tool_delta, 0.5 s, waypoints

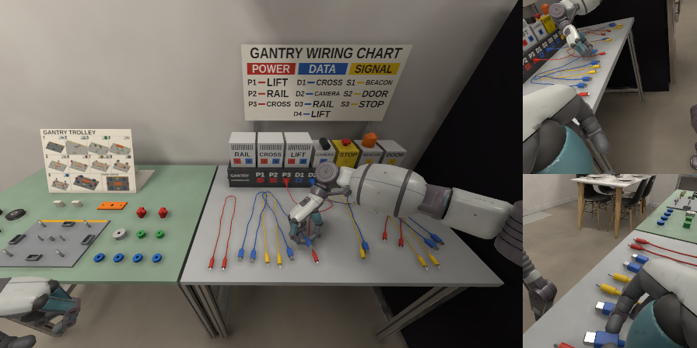R 155 579 369, 11 88 -46, -98 1 -21, 4, tips 25 38 133, 28 69 137, 9 56 79. L -413 464 93, 13 97 -22, -86 0 -51, 11, tips 24 -36 133, 26 -81 135, 8 -54 93. Base. Head 0 37. Camera 607, 0 60 80, 100 0 0

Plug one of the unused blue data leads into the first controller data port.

R505490443481503554496t502520491i503480487m500499501 L500500500500500500499t500500500i500500500m500500500 B500500500 E499500
